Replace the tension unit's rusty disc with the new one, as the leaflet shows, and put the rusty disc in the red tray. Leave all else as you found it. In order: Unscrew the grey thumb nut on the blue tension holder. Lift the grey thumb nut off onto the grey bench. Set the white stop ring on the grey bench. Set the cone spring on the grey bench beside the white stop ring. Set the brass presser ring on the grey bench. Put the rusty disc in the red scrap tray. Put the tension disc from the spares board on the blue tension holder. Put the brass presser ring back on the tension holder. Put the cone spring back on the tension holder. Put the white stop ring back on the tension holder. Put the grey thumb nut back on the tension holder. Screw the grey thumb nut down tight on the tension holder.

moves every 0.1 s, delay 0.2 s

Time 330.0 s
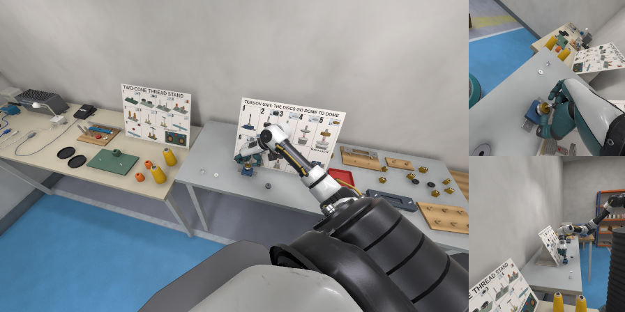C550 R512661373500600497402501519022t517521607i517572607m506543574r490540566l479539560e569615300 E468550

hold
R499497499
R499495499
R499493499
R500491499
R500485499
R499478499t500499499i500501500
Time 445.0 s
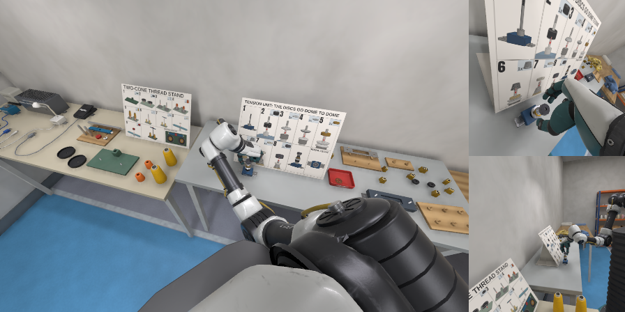C550 R512651372500600500594500534042t515518624i524576625m506575625r490542563l478540557e515629292 E468550

R500499498500465500500r500500502
R500498498500460500500r500499501l501500501
R500498498500460500500
R500498499500461500500r500499500
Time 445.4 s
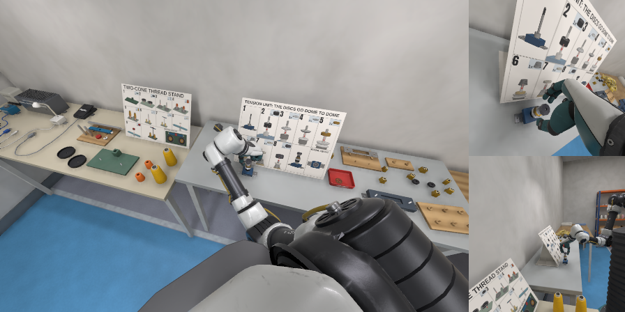C550 R512651371500600499578500563042t515518624i524575625m506575625r490541565l478540559e520632286 E468550

R500499499500460500500
R499498499500460501500
R499498499500460501500
R499498499500460500500
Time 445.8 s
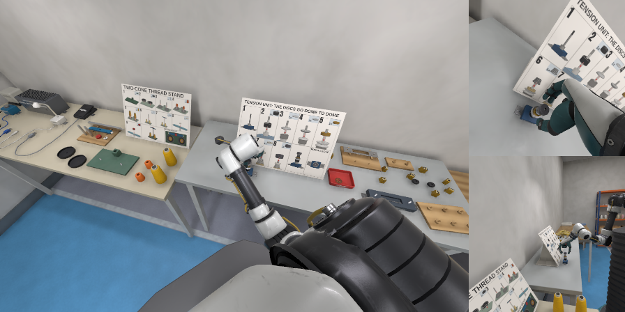C550 R513651372501600499533500594042t515518624i524575625m506575625r490540566l479540559e533634281 E468550

R499499499500460500500
R499499499500460501500
R499499500499460501500
R500499500499460501500
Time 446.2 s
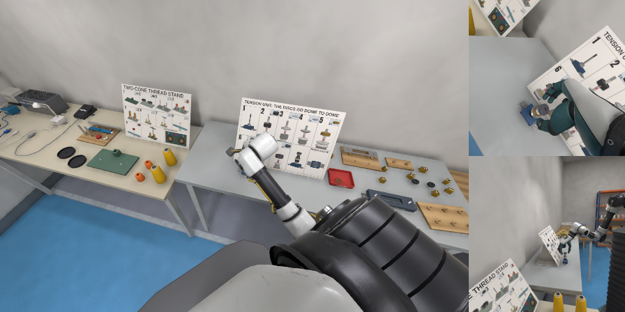C550 R513651372502600500478501598042t515518624i524575625m506575625r490540566l479540559e554630283 E468550

R500499500499460501500
R500498499500460501500
R499498500500460500500
R500498501500461500500
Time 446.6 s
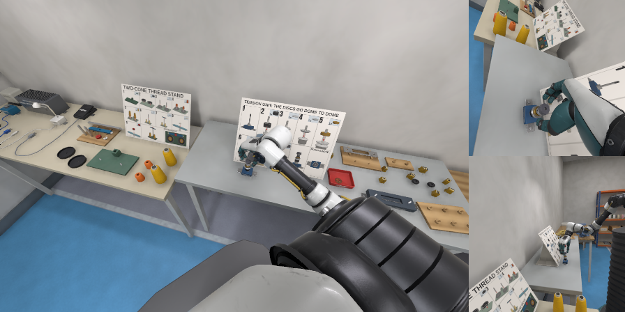C550 R512651372501600500430501571042t515518624i524575625m506575625r490540566l479540559e574618291 E468550

R500499501499461500500
R500499500499460500500
R499498500499460501500
R499498500499468501500
